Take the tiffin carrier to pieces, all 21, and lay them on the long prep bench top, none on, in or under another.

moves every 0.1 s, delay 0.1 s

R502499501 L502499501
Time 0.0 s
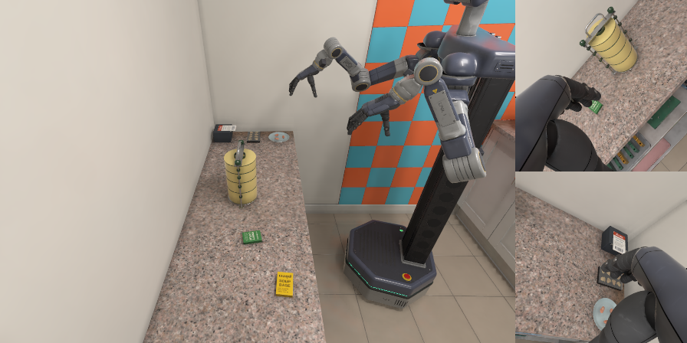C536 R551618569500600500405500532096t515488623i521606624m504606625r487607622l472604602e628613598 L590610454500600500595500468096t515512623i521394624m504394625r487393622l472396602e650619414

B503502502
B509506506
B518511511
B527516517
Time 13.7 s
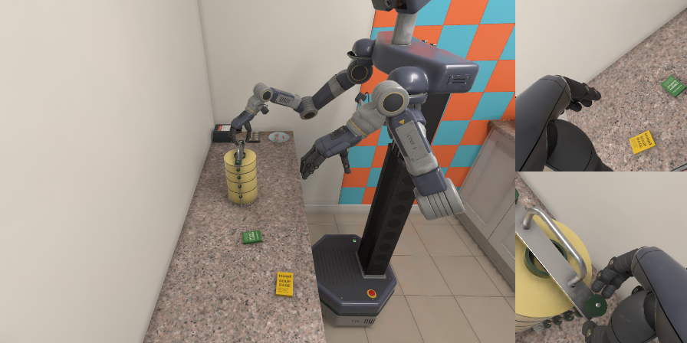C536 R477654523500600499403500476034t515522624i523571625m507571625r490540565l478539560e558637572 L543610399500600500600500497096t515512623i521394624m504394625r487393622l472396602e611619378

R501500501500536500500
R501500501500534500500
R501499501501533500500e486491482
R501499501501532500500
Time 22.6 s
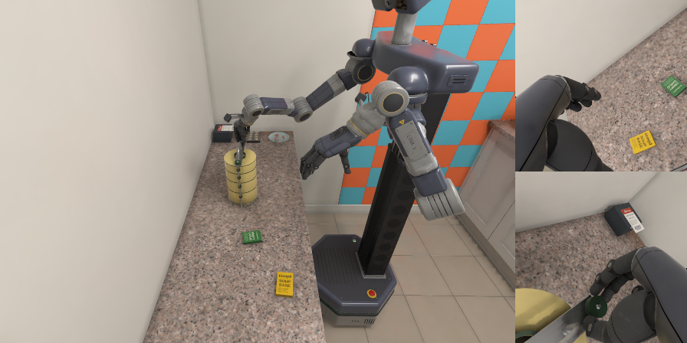C536 R476654522500600500455500589022t515528624i524565625m507564626r490540566l479540559e546628546 L543610399500600500600500497096t515512623i521394624m504394625r487393622l472396602e611619378

Ri500496500
R502500501500495500500t500505499i499499500m499496499
R502500501500487500500t500512497i499496498m499493497r500500497l500500498
R501500501500482500500t500510498m500494498
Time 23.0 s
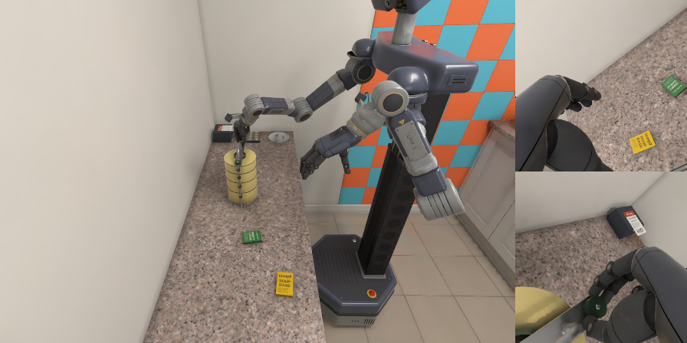C536 R476654522500600500446500584019t516529624i524563625m506562626r490540565l479540559e547630548 L543610399500600500600500497096t515512623i521394624m504394625r487393622l472396602e611619378

R501499501500481500500t500511497i499495498r500500497l500500497e505507517
R501499501500481500500m500494498r500500497
R501499501500481500500l501500498
R501499501500481500500r500500497l501501498
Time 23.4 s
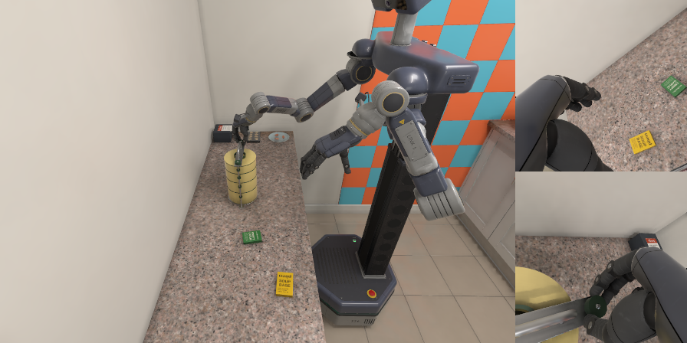C536 R477654522500600500424500565018t516529624i524563625m506562625r490540561l479540556e550633555 L543610399500600500600500497096t515512623i521394624m504394625r487393622l472396602e611619378

R501499501499482500500l500501498
R501499501499482500500r500501497l500500498
R501499501500481501500r500501497l500500498
R501499501500481501500
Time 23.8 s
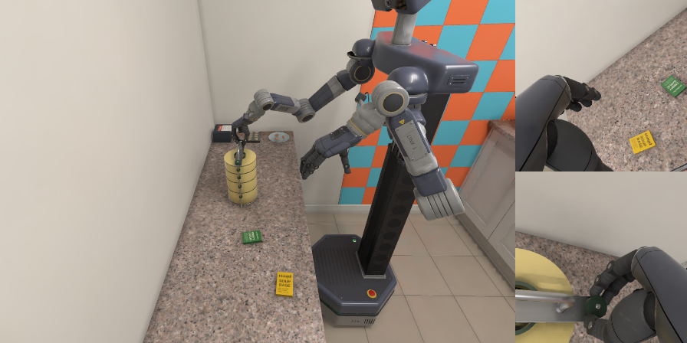C536 R476654522500600500409500541018t516529624i524563625m506562625r490541558l479540553e553636561 L543610399500600500600500497096t515512623i521394624m504394625r487393622l472396602e611619378

R501499501500481500500
R502499501500481500500t499511497r500501499l500501499e505501514
R502499501499481500500
R501499501499482500500
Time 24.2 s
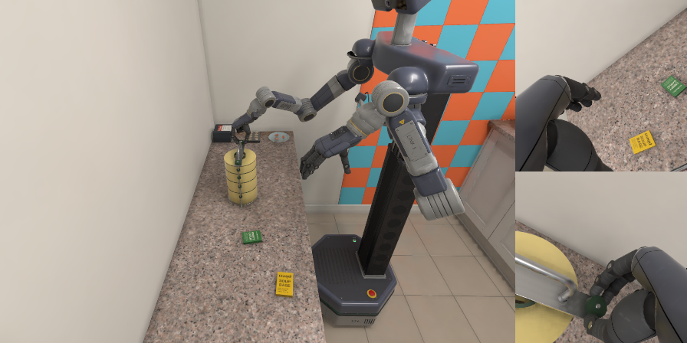C536 R476654522500600500401500512018t516530624i524563625m506562626r490542557l478541552e556637566 L543610399500600500600500497096t515512623i521394624m504394625r487393622l472396602e611619378

R501499501500482500500r500501499l500501499
R502499501500481500500
R502499501499481500500
R501499501499481500500t498511497m500494497r499501500
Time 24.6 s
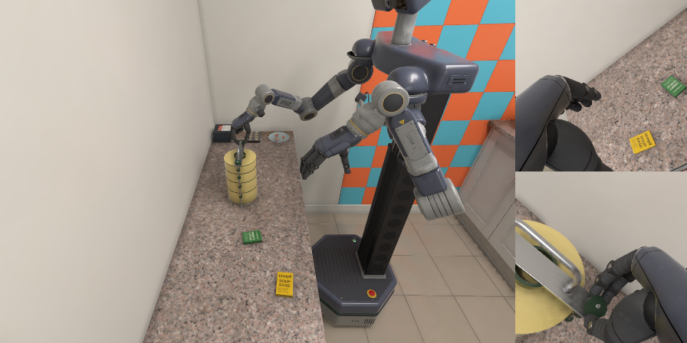C536 R476654522500600500401500484018t516530624i524563625m506562626r490542556l478542551e558638570 L543610399500600500600500497096t515512623i521394624m504394625r487393622l472396602e611619378

R501498501500481500500t499512497i499494499m500493497
R501498501500482500500
R501499502500482500500
R501499502499481501500
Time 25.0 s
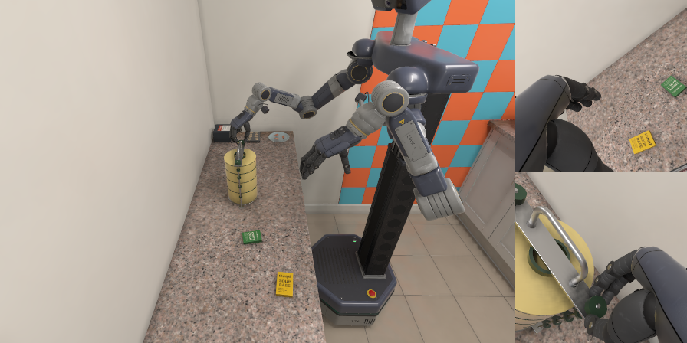C536 R476654522500600500409500459017t515530624i524563625m506562625r489543556l478542551e558637572 L543610399500600500600500497096t515512623i521394624m504394625r487393622l472396602e611619378

R501499501499481501500t499510497i499495498m500494497
R501499501500481500500
R501499502500481500500
R501498502500486500500m500494498
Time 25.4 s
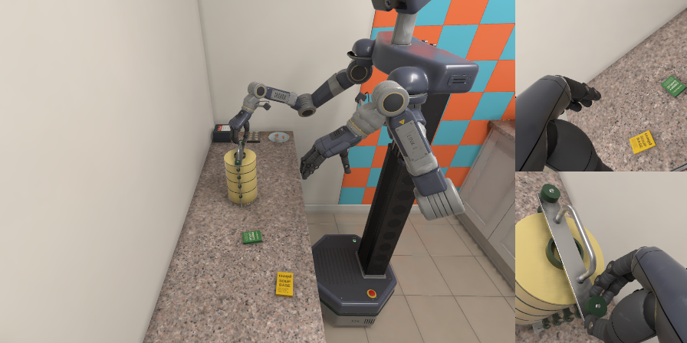C536 R476654522500600500427500432018t515530624i523563625m506562625r489543556l478542551e556634575 L543610399500600500600500497096t515512623i521394624m504394625r487393622l472396602e611619378

Rt499512497
Rt499514496i499493498m500493497
Rt499515495m500492496
Rt499513496i499494498m500493497
Rt499506499i500497500m500496499
Rt500499500i499500500m500500501
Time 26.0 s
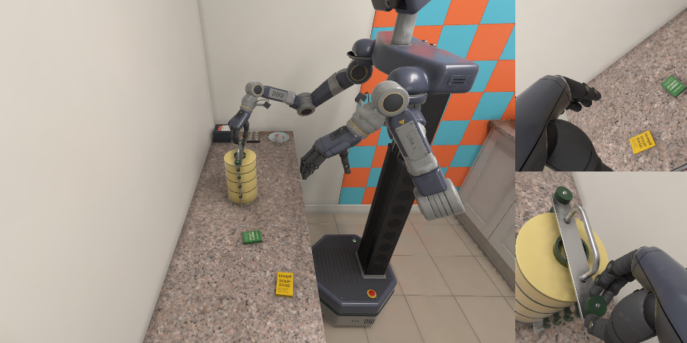C536 R476654522500600500430500428018t515530624i524564625m506562626r489543556l478542551e556634575 L543610399500600500600500497096t515512623i521394624m504394625r487393622l472396602e611619378

Rt500498500i500502500m500502500
Rt500497500i500503500m500503500
Rt500497500i500504500m500504499
Rt500495500i500506500m500508500r500499502l500499502
Ri500504500r501497504l500499503
